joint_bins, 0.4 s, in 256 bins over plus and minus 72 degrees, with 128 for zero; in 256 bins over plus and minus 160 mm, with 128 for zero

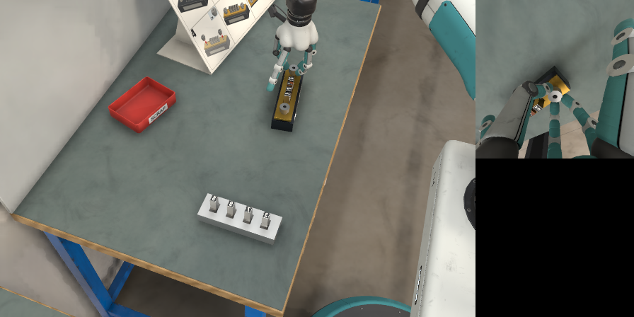R joints 49 70 61 0 49 128, 505 -513 926, 0 -1 -100, -100 -6 0, 23, tips 0 -18 148, 113 -36 129, 11 16 148, -12 16 148, -113 -37 129. Torso joints 863. Base. Camera 305 443 1783, 21 -57 -80, -94 -35 0

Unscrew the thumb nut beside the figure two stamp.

128 128 129 128 127 47 13 128 128 128 128 128 128 128 128 128 128 128 128 128 128 128 128 128 128 128
